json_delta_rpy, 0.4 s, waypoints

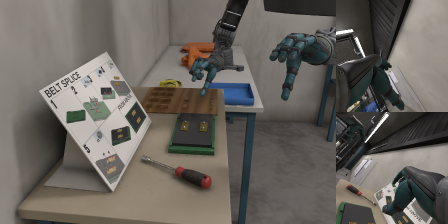R 448 -56 161, 71 29 -64, 60 24 77, 48, tips 15 4 124, 15 90 124, 6 44 74, -10 41 66. L 539 324 299, 79 22 -57, -55 -15 -82, 96, tips 15 12 123, 21 -106 124, 4 -106 125, -13 -107 122. Base. Camera 1045 698 479, -49 -78 -39, -84 54 -2

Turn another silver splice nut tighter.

{"done": true}
